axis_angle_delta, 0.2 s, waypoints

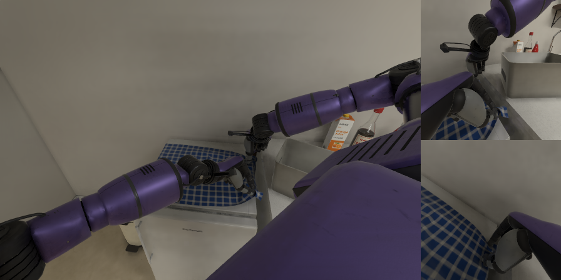R 639 -752 26, 0 1 -100, 65 -76 0, 14, tips 26 53 217, 27 110 219, 11 76 128, -17 70 114, -37 69 103. L 450 -552 69, -46 -40 -80, -56 83 -9, 0, tips 26 -69 216, 29 -95 218, 12 -79 110, -18 -75 98, -39 -73 89. Head -38 34. Camera 112 -54 728, 65 -51 -57, -61 -79 1

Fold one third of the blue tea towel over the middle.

right position: -0.1 0.0 -0.4; rotation: 0.31 0.93 -0.19 0.4; gripper: 0.0; thumb: 0.1 1.3 -0.3; index: 0.2 -1.2 -0.3; middle: 0.0 -0.1 -0.6; ring: 0.0 0.0 -0.5; little: 0.0 0.1 -0.4
left position: 0.0 0.0 0.0; thumb: 0.3 -2.7 -1.0; index: 0.4 2.5 -1.0; middle: 0.0 0.0 0.1; ring: 0.0 0.0 -0.1; little: 0.1 0.0 0.0
head: 0.0 -0.2
